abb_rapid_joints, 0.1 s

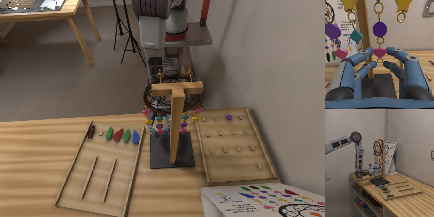R joints 16 65 120 -16 -95 89, 867 -110 961, 100 0 0, 0 -100 0, 25, tips 18 -20 146, 18 21 146, -18 15 144, -18 -14 145. Torso joints 513. Base. Camera 1146 -105 1551, -56 1 -83, 6 100 -2
MoveAbsJ [15.7,64.6,120.3,-15.7,-95.0,88.6], vmax, fine, tool0;
g_MoveTo 25.0;
Set_thumb [18.4,-19.6,146.2];
Set_index [18.4,21.4,146.1];
Set_middle [-18.4,14.7,144.5];
Set_ring [-18.4,-14.3,144.6];
Set_torso [512.9];
Set_base [0.0,0.0,0.0];

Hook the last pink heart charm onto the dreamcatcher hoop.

MoveAbsJ [15.5,64.6,120.3,-15.6,-95.0,88.7], vmax, fine, tool0;
g_MoveTo 22.2;
Set_index [18.4,20.9,146.1];
Set_middle [-18.4,14.2,144.5];
Set_ring [-18.4,-14.7,144.4];
Set_base [-0.2,0.0,0.0];
